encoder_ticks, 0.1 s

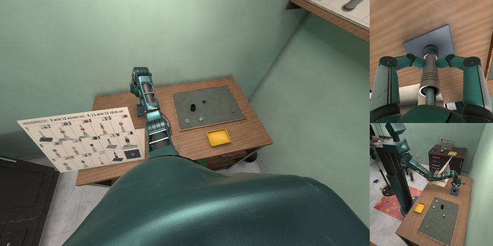R joints 2 48 70 21 -83 150, 668 24 900, 0 0 -100, -85 -53 0, 23, tips 0 -22 136, 16 9 136, -17 10 135. Torso joints 614. Base. Camera 98 -24 1493, 48 -19 -86, -36 -93 0
2065,2589,2840,2286,1109,3756,23,0,-22,136,16,9,136,-17,10,135,614,0,0,2048

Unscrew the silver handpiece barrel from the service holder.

2093,2653,2705,2451,1014,3439,7,0,-8,128,1,0,124,-2,0,125,614,0,0,2048
